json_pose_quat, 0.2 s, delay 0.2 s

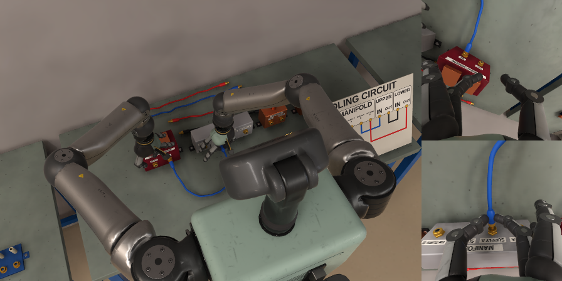R 600 -104 51, 8 0 -100, -3 100 0, 6, tips 0 -14 144, 23 82 144, 0 10 146, -23 82 144. L 585 181 171, 8 4 -100, -50 87 0, 32, tips 0 26 145, 23 -97 134, 0 -24 146, -23 -102 129. Base. Camera -165 195 1372, 52 -17 -84, -37 -93 -4
{"right": {"position": [0.600, -0.104, 0.051], "rotation": [0.041, -0.015, 0.999, 0.000], "gripper": 0.006, "thumb": [0.000, -0.014, 0.144], "index": [0.023, 0.082, 0.144], "middle": [0.000, 0.010, 0.146], "ring": [-0.023, 0.082, 0.144]}, "left": {"position": [0.585, 0.181, 0.171], "rotation": [0.043, -0.257, 0.965, 0.011], "gripper": 0.032, "thumb": [0.000, 0.026, 0.145], "index": [0.023, -0.097, 0.134], "middle": [0.000, -0.024, 0.146], "ring": [-0.023, -0.102, 0.129]}, "base": [0.000, 0.000, 0.000]}

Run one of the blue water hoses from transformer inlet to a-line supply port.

{"right": {"position": [0.609, -0.104, 0.053], "rotation": [0.043, -0.015, 0.999, -0.001], "gripper": 0.000, "thumb": [0.000, 0.006, 0.134], "index": [0.023, 0.081, 0.144], "middle": [0.000, -0.022, 0.127], "ring": [-0.023, 0.081, 0.144]}, "left": {"gripper": 0.033, "index": [0.023, -0.102, 0.129], "middle": [0.000, -0.025, 0.146]}}
